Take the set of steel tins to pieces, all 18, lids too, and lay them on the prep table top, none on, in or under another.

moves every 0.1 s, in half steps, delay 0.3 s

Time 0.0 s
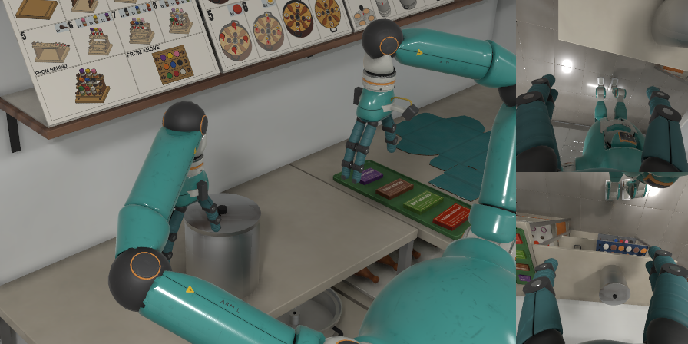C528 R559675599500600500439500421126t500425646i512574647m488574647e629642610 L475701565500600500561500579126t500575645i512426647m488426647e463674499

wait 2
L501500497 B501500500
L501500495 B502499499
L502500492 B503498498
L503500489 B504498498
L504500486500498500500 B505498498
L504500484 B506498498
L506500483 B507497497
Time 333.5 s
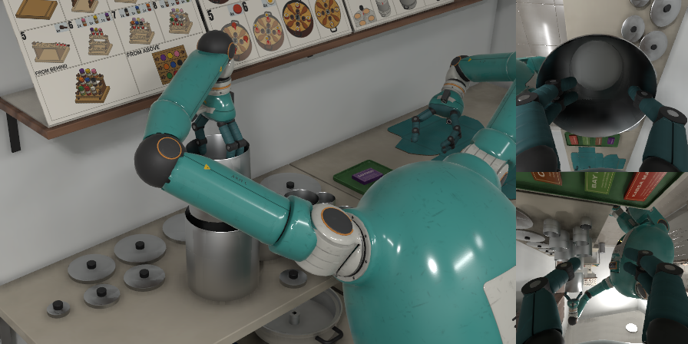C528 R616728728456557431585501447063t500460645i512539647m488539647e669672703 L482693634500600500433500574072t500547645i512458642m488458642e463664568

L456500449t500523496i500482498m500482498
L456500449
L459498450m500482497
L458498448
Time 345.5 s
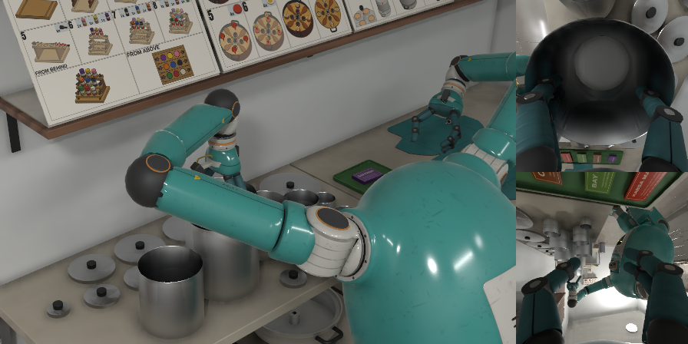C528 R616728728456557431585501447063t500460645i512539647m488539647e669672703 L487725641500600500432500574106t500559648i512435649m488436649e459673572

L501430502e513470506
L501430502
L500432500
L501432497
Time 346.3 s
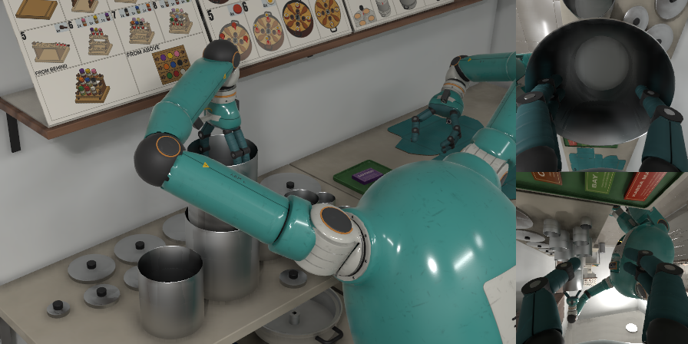C528 R616728728456557431585501447063t500460645i512539647m488539647e669672703 L487696641500600500432500574107t500559648i512435649m488436649e464663574

L449496456
L448498454
L449498456e498510453
L451500457
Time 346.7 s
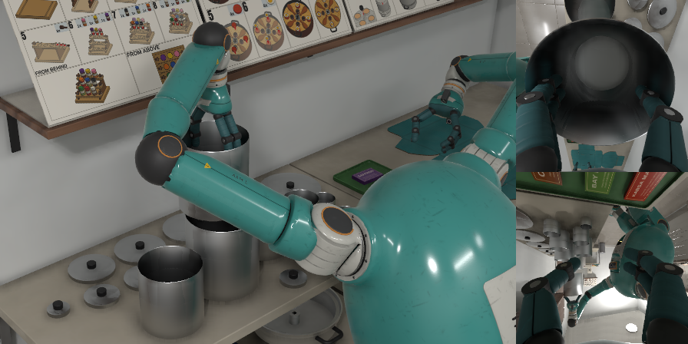C528 R616728728456557431585501447063t500460645i512539647m488539647e669672703 L480690634500600500432500574107t500559648i512435649m488436649e463664567

L451500457
L449500456e502508457
L449504456
L450508455e507508456
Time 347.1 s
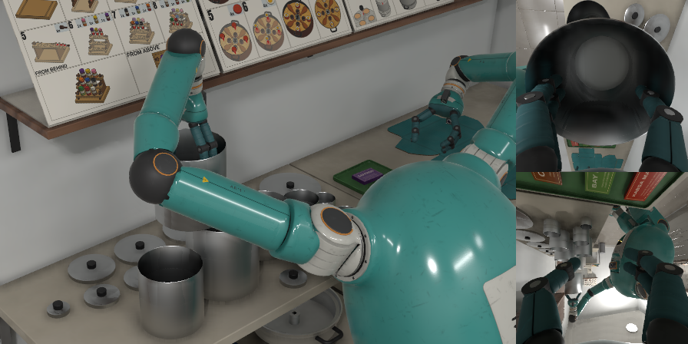C528 R616728728456557431585501447063t500460645i512539647m488539647e669672703 L469690624500600500433500574107t500559648i512435649m488436649e463666557

L451514457
L450516458
L451520460
L452520458
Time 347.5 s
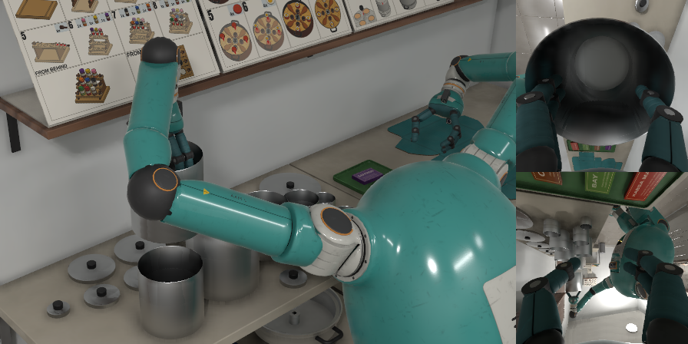C528 R616728728456557431585501447063t500460645i512539647m488539647e669672703 L457692615500600500432500574107t500559648i512435649m488436649e464669548

L452518458
L451514457
L451510457
L451506457
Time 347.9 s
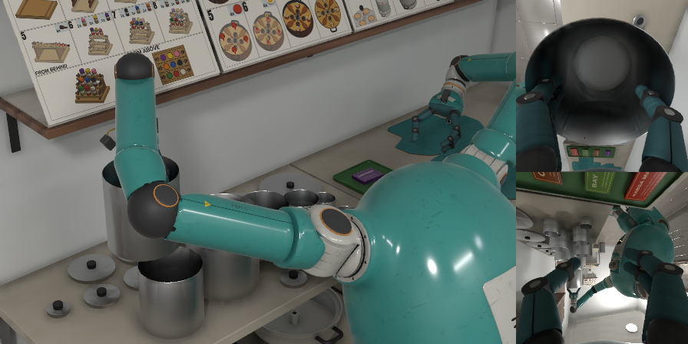C528 R616728728456557431585501447063t500460645i512539647m488539647e669672703 L446697606500600500432500574107t500559648i512435649m488436649e464673541

L450502458
L451504457e507500484
L455516459
L460530463
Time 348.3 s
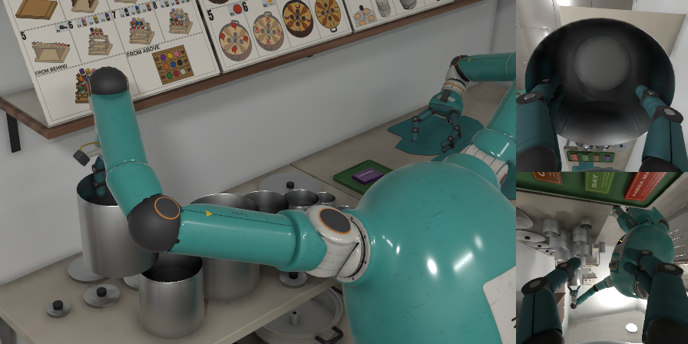C528 R616728728456557431585501447063t500460645i512539647m488539647e669672703 L435699596501600500432500574107t500559648i512435649m488436649e465675536

L474546476
L487558489
L496564498
L499566498
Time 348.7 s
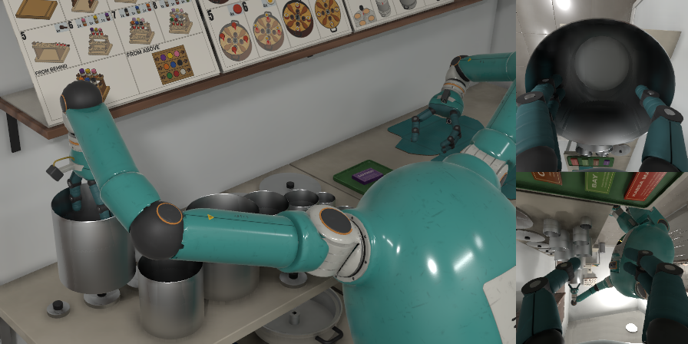C528 R616728728456557431585501447063t500460645i512539647m488539647e669672703 L426704588500600500432500574107t500559648i512435649m488436649e467677532

L502566499
L502566499
L501562502
L499558503
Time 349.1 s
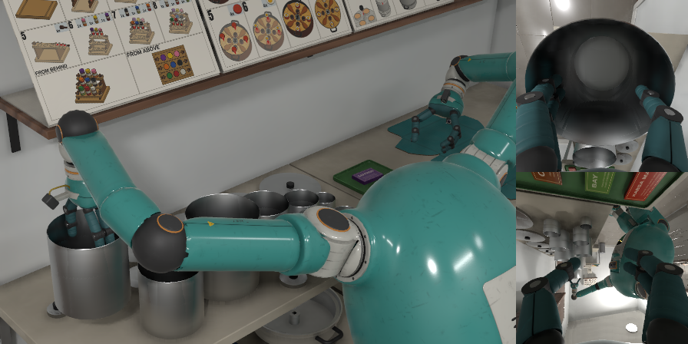C528 R616728728456557431585501447063t500460645i512539647m488539647e669672703 L425719587500600500432500574107t500559648i512435649m488436649e468679528

L500550500
L500540500
L502530499
L502520499
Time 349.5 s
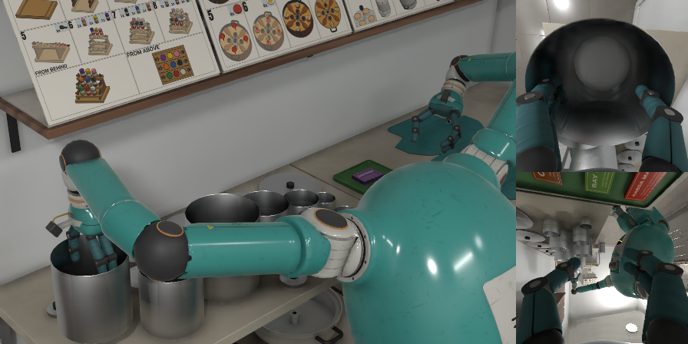C528 R616728728456557431585501447063t500460645i512539647m488539647e669672703 L425733587500600500432500574107t500559648i512435649m488436649e468681526

L500508500
L501500502
hold
hold
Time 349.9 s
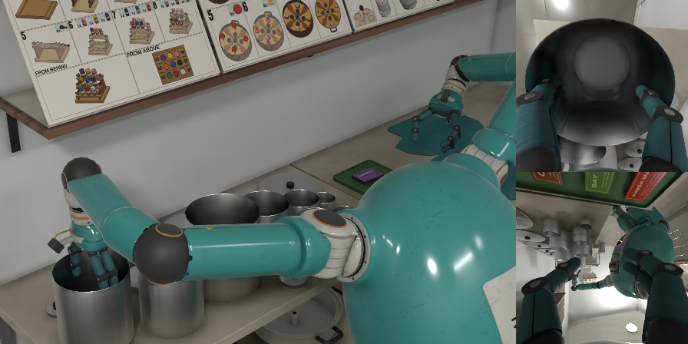C528 R616728728456557431585501447063t500460645i512539647m488539647e669672703 L425740587500600500432500574107t500559648i512435649m488436649e468681526

L500498500
L500500500
L500504500
L500506500
L500506500
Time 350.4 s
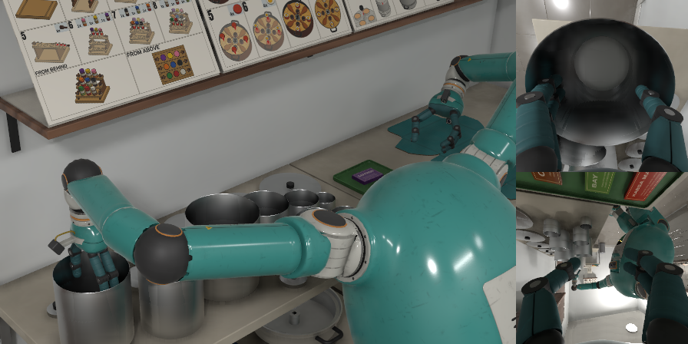C528 R616728728456557431585501447063t500460645i512539647m488539647e669672703 L425740587500600500432500574107t500559648i512435649m488436649e468681526

L502506499
L502506499
L500506500
L500504500
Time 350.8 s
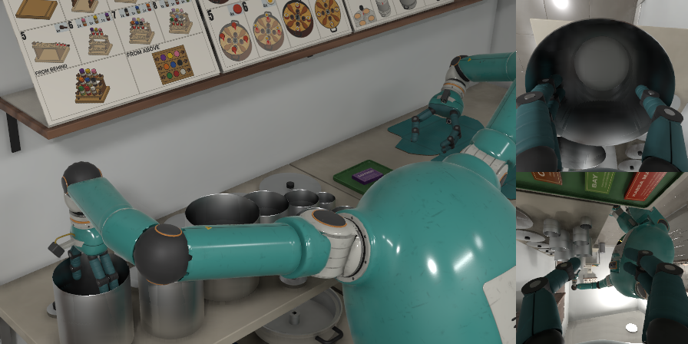C528 R616728728456557431585501447063t500460645i512539647m488539647e669672703 L425741587500600500432500574107t500559648i512435649m488436649e468682526

L500498500
hold
hold
hold
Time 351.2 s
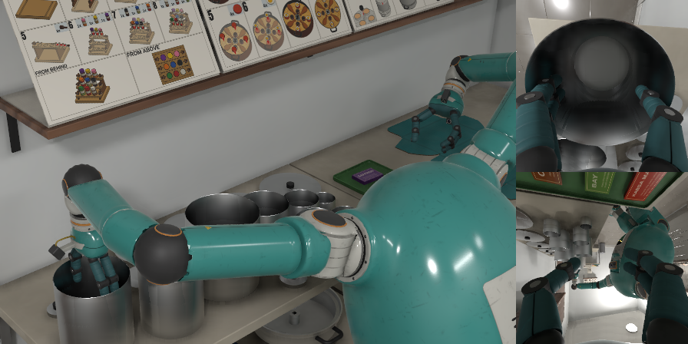C528 R616728728456557431585501447063t500460645i512539647m488539647e669672703 L425742587500600500432501574107t500559648i512435649m488436649e468682526

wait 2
L500498500501500502500t500502499i500501499m500498498
Lt500493500i500507501m500504500
Lt500494500
hold
L500502500i500503500m500501500
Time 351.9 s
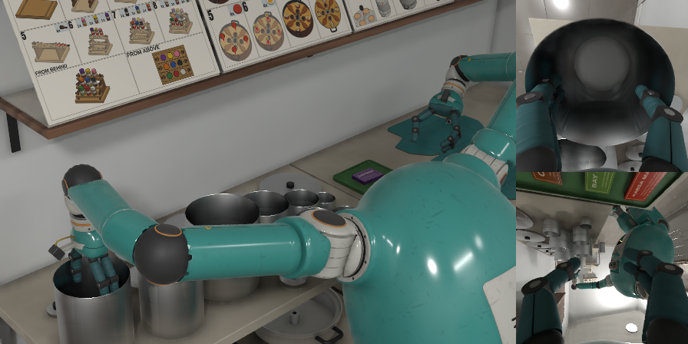C528 R616728728456557431585501447063t500460645i512539647m488539647e669672703 L425742587500600500432500574105t500558648i512436648m488436649e468682526

hold
hold
hold
hold
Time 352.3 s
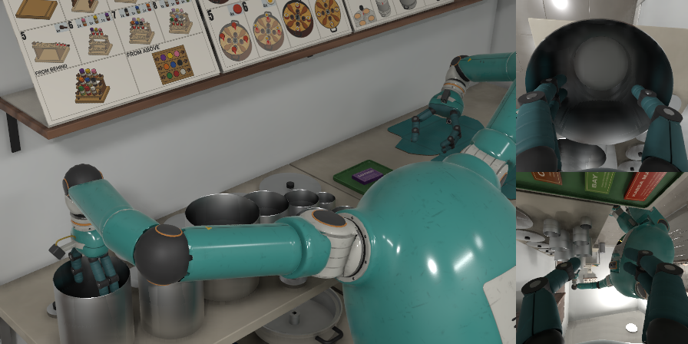C528 R616728728456557431585501447063t500460645i512539647m488539647e669672703 L425742587500600500432500574095t500553648i512442649m488439649e468682526

L502494499
L502486499
L500480500
L500474500m500501500
L500466500
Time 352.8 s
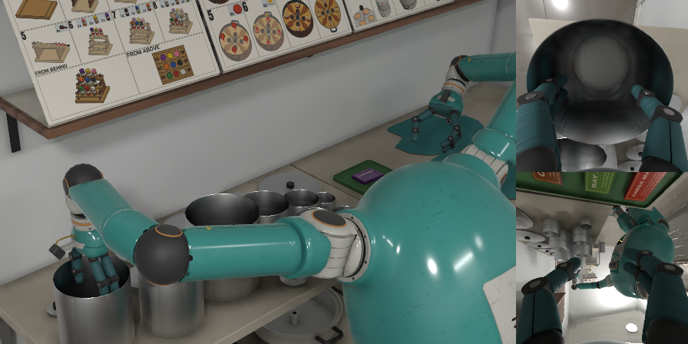C528 R616728728456557431585501447063t500460645i512539647m488539647e669672703 L425741587500600500432500574095t500553648i512443649m488440649e469682526

L498462501
L498458501
L500456500
L500454500
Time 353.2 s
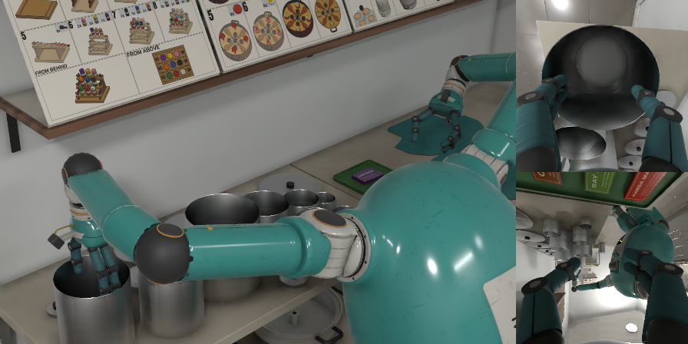C528 R616728728456557431585501447063t500460645i512539647m488539647e669672703 L425734587500600500432500574094t500553648i512443649m488440649e469681526

L500458500
L500474500
hold
hold
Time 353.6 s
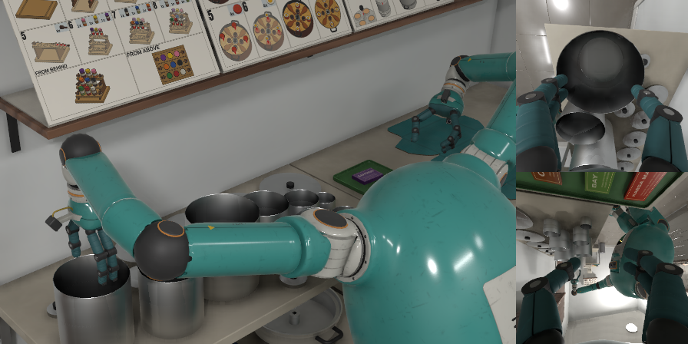C528 R616728728456557431585501447063t500460645i512539647m488539647e669672703 L425724587500600500432500574094t500553648i512443649m488440649e468680527

hold
Rt500491500i500508500m500508500 L503490498t500518498i500487498m500489498
Rt500483500i500517500m500517500 L509476495t500521498i500483498m500486498
Rt500477500i500524500m500524500 L514462492
Rt500472500i500527500m500525500 L519454489499500498500t500509498m500493498
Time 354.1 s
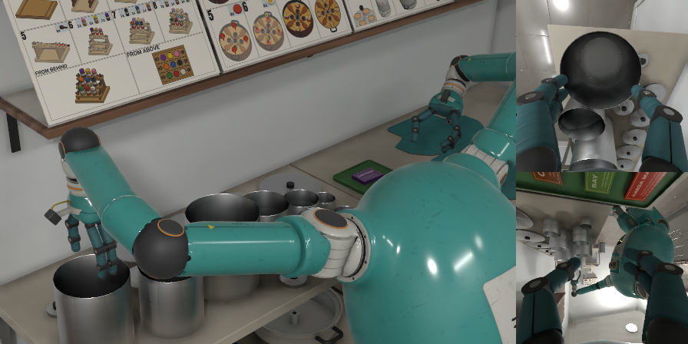C528 R616728728456557431585501447063t500460645i512539647m488540647e669672703 L425723587500600500432500574095t500553648i512442649m488440649e468680527

Rt500482501i500517500m500521500 L531456482m500498499
Ri500512499 L543460475
Rt500495499 L553468471t500501500
Rt500497499 L557476471
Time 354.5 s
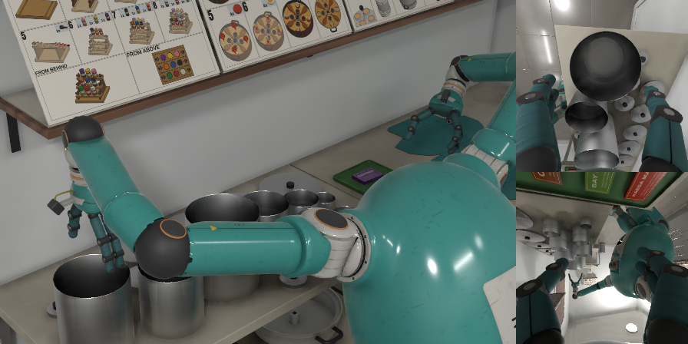C528 R616728728456557431585501447117t500432646i512567648m488566647e669672703 L429715585500600500432500574126t500574646i512426647m488427647e469679526

Rt500498499m500499500 L554480473
L549482476
L540488481
L529492485
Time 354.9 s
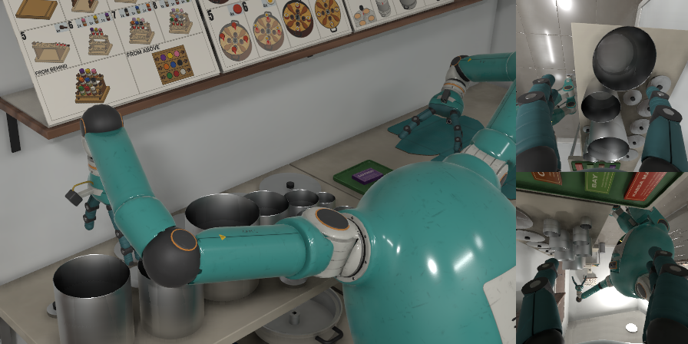C528 R616728728456557431585501447126t500425645i512574647m488575647e669672703 L440708579500600500432500574126t500575646i512425647m488426646e474680518

L514496492
L503498498
hold
hold
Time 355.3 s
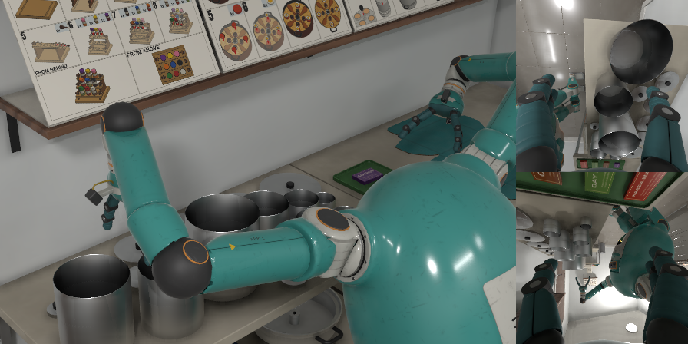C528 R616728728456557431585501447126t500425645i512574646m488574647e669672703 L448706575500600500432500574126t500575646i512425647m488426646e477681515

hold
hold
hold
hold
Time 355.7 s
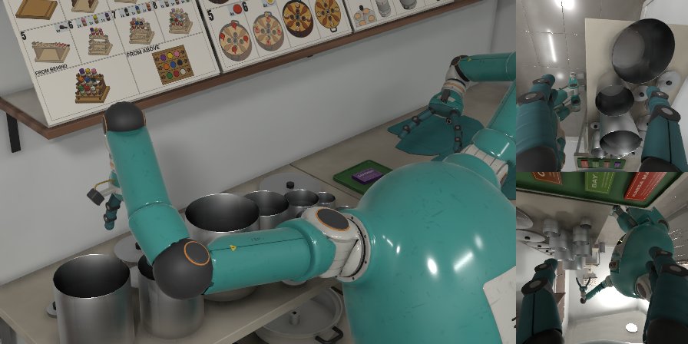C528 R616728728456557431585501447126t500425645i512574646m488574647e669672703 L448706575500600500432501574126t500575646i512425647m488426646e477681515

hold
hold
hold
hold
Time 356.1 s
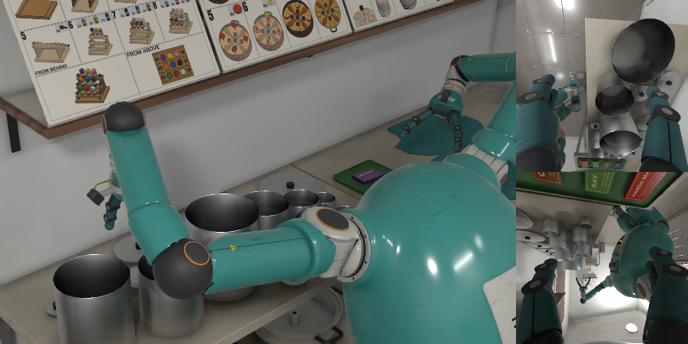C528 R616728728456557431585501447126t500425645i512574646m488574647e669672703 L448706575500600499432501574126t500575646i512425647m488426646e477681515

done
